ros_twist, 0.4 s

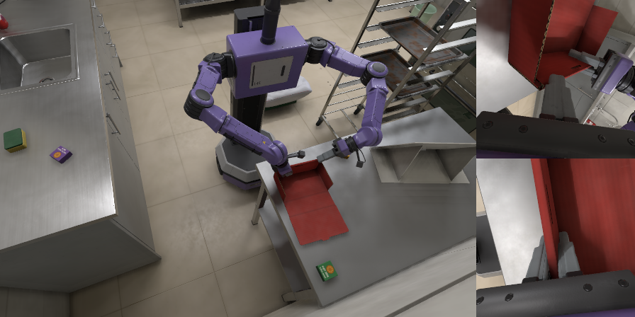R 533 -41 834, 3 44 -90, 100 -2 2, 13. L 541 99 893, -9 -78 -62, 8 -63 77, 0. Base. Camera 961 -439 1802, -49 18 -85, 29 96 3

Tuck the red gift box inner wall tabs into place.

right_twist: {linear: {x: 0.001, y: 0.000, z: -0.003}, angular: {x: 0.00, y: -0.01, z: 0.00}}
right_gripper: {position: 0.012}
left_twist: {linear: {x: 0.001, y: 0.000, z: -0.002}, angular: {x: 0.00, y: 0.00, z: 0.00}}
left_gripper: {position: 0.000}
cmd_vel: {linear: {x: 0.000, y: 0.000}, angular: {z: 0.000}}
